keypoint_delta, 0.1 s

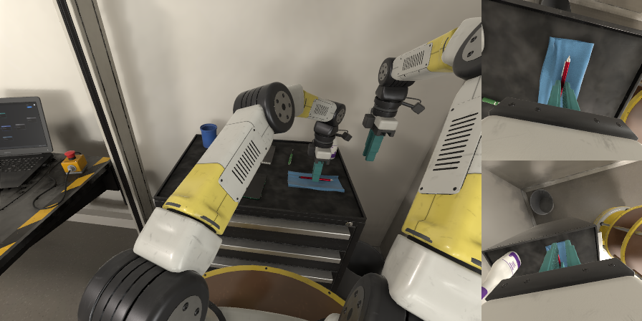R 422 407 652, 0 100 0, -15 0 -99, 18. L 286 545 712, 0 100 -1, -17 -1 -99, 8. Camera 572, 0 55 84, 100 0 0

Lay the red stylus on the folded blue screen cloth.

R500500500 L499510500501500505500500496
